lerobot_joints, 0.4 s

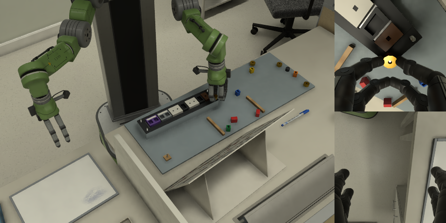R joints 35 -21 74 55 127 138 77, 407 -427 92, 0 0 -100, 97 25 0, 126, tips 18 -74 147, 18 74 147, -18 74 147, -18 -74 147. L joints -4 -29 74 60 37 -125 8, 470 198 66, 9 11 -99, -78 63 0, 15, tips 19 15 145, 18 -17 145, -18 -5 143, -18 5 143. Torso joints 674. Base. Camera 1370 -361 1129, -63 24 -74, 37 93 -2
{"right_j1.pos": 35.3, "right_j2.pos": -20.8, "right_j3.pos": 74.5, "right_j4.pos": 54.7, "right_j5.pos": 127.4, "right_j6.pos": 138.5, "right_j7.pos": 77.1, "right_grip.pos": 100, "right_thumb_x.pos": 18.4, "right_thumb_y.pos": -73.8, "right_thumb_z.pos": 146.7, "right_index_x.pos": 18.4, "right_index_y.pos": 73.7, "right_index_z.pos": 146.7, "right_middle_x.pos": -18.4, "right_middle_y.pos": 73.7, "right_middle_z.pos": 146.7, "right_ring_x.pos": -18.4, "right_ring_y.pos": -73.7, "right_ring_z.pos": 146.7, "left_j1.pos": -4.4, "left_j2.pos": -29.0, "left_j3.pos": 74.3, "left_j4.pos": 59.9, "left_j5.pos": 37.0, "left_j6.pos": -125.2, "left_j7.pos": 7.9, "left_grip.pos": 12, "left_thumb_x.pos": 19.2, "left_thumb_y.pos": 14.8, "left_thumb_z.pos": 145.1, "left_index_x.pos": 18.4, "left_index_y.pos": -16.6, "left_index_z.pos": 145.1, "left_middle_x.pos": -18.4, "left_middle_y.pos": -4.6, "left_middle_z.pos": 142.5, "left_ring_x.pos": -18.4, "left_ring_y.pos": 4.7, "left_ring_z.pos": 142.7, "t1.pos": 674.5, "forward.pos": 0.0, "left.pos": 0.0, "turn_left.pos": 0.0}

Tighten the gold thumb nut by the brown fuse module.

{"right_j1.pos": 35.4, "right_j2.pos": -20.8, "right_j3.pos": 74.4, "right_j4.pos": 54.7, "right_j5.pos": 127.4, "right_j6.pos": 138.4, "right_j7.pos": 77.1, "right_grip.pos": 100, "right_thumb_x.pos": 18.4, "right_thumb_y.pos": -73.8, "right_thumb_z.pos": 146.7, "right_index_x.pos": 18.4, "right_index_y.pos": 73.6, "right_index_z.pos": 146.7, "right_middle_x.pos": -18.4, "right_middle_y.pos": 73.6, "right_middle_z.pos": 146.7, "right_ring_x.pos": -18.4, "right_ring_y.pos": -73.6, "right_ring_z.pos": 146.7, "left_j1.pos": -4.3, "left_j2.pos": -29.3, "left_j3.pos": 73.4, "left_j4.pos": 62.1, "left_j5.pos": 37.9, "left_j6.pos": -124.7, "left_j7.pos": -2.1, "left_grip.pos": 0, "left_thumb_x.pos": 19.0, "left_thumb_y.pos": -14.4, "left_thumb_z.pos": 128.1, "left_index_x.pos": 17.4, "left_index_y.pos": 25.2, "left_index_z.pos": 118.1, "left_middle_x.pos": -18.4, "left_middle_y.pos": 30.0, "left_middle_z.pos": 117.0, "left_ring_x.pos": -18.4, "left_ring_y.pos": -30.0, "left_ring_z.pos": 117.2, "t1.pos": 674.7, "forward.pos": 0.0, "left.pos": -0.1, "turn_left.pos": 0.0}
